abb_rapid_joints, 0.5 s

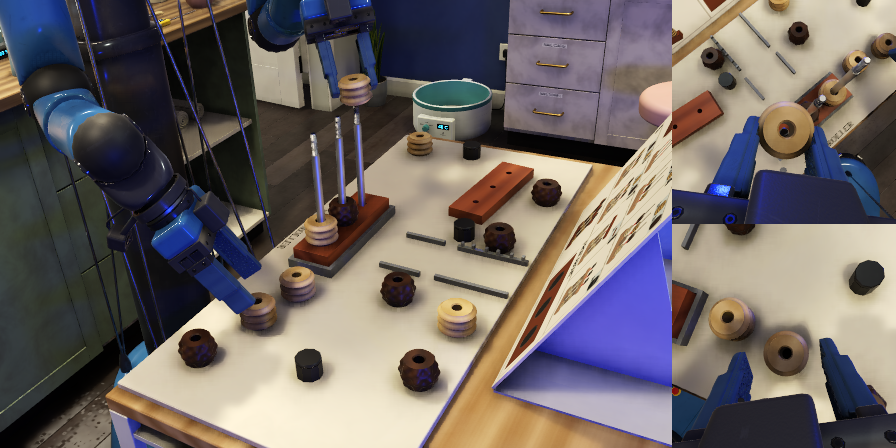R joints 15 4 98 28 -85 -58, 533 -224 69, 39 39 -84, 71 -70 0, 62. L joints -23 0 133 2 -100 -13, 462 49 225, 49 -24 -84, -57 -82 -10, 42. Torso joints 780. Base. Camera 1149 -620 559, -64 58 -50, 70 71 -7
T_ROB_R: MoveAbsJ [14.5,3.8,98.4,28.3,-84.7,-58.1], vmax, fine, tool0;
T_ROB_R: g_MoveTo 62.0;
T_ROB_L: MoveAbsJ [-22.6,0.1,133.0,1.9,-99.9,-13.0], vmax, fine, tool0;
T_ROB_L: g_MoveTo 41.9;
Set_torso [780.0];
Set_base [0.0,0.0,0.0];

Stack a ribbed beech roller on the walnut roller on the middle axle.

T_ROB_R: MoveAbsJ [14.5,3.8,98.4,28.3,-84.7,-58.0], vmax, fine, tool0;
T_ROB_L: MoveAbsJ [-22.6,-1.2,132.0,1.8,-98.1,-13.1], vmax, fine, tool0;
T_ROB_L: g_MoveTo 31.9;
